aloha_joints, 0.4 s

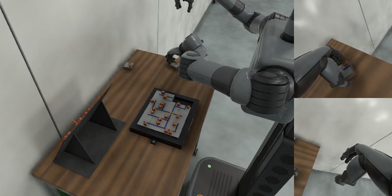R joints 15 63 14 116 50 -98 36, 532 -459 293, 0 0 -100, 94 -35 0, 52, tips 17 13 124, 27 81 125, 6 81 124, -13 40 66. L joints 82 -10 -95 62 45 -60 88, 503 -303 29, 0 0 -100, -94 34 0, 56, tips 17 -10 124, 27 -83 125, 6 -83 125, -13 -40 67. Torso joints 689. Base. Camera 194 770 836, 30 -65 -70, -91 -41 -1
[1.433, -0.174, -1.666, 1.078, 0.777, -1.051, 1.530, 0.58, 0.017, -0.010, 0.124, 0.027, -0.083, 0.125, 0.006, -0.083, 0.125, -0.013, -0.040, 0.067, 0.257, 1.101, 0.240, 2.027, 0.877, -1.702, 0.635, 0.54, 0.017, 0.013, 0.124, 0.027, 0.081, 0.125, 0.006, 0.081, 0.124, -0.013, 0.040, 0.066, 0.689, 0.000, 0.000, 0.000]

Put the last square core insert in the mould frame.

[1.437, -0.176, -1.683, 1.074, 0.783, -1.039, 1.542, 0.58, 0.017, -0.010, 0.124, 0.027, -0.083, 0.125, 0.006, -0.083, 0.125, -0.013, -0.040, 0.066, 0.259, 1.103, 0.241, 2.026, 0.880, -1.704, 0.634, 0.54, 0.016, 0.012, 0.124, 0.026, 0.082, 0.125, 0.006, 0.081, 0.125, -0.013, 0.041, 0.066, 0.688, 0.000, 0.000, 0.000]
